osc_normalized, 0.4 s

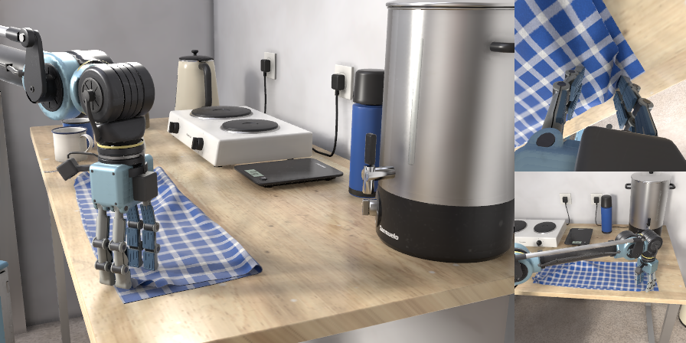R 1071 -263 907, 1 1 -100, -3 -100 -1, 56. Camera 1556 -955 1273, -36 89 -26, 93 38 0

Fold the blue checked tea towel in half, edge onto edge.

[0.005, 0.087, 0.061, 0.000, 0.000, 0.000, 0.07]
